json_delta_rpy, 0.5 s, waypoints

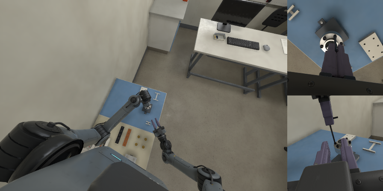R 309 -20 181, 61 79 0, 79 -61 0, 24. L 393 116 191, 0 0 -100, 63 77 0, 4. Base. Camera 207 25 1013, 29 16 -94, 47 -88 0

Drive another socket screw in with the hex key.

{"right": {"position": {"x": -0.1, "y": 0.2, "z": 0.0}}, "left": {"position": {"x": 0.3, "y": -2.2, "z": -0.1}, "rotation": {"roll": -0.1, "pitch": -0.3, "yaw": 60.5}, "grip": 0.00}, "base": {"forward": 0.0, "left": -0.2, "turn_left": 0.0}}
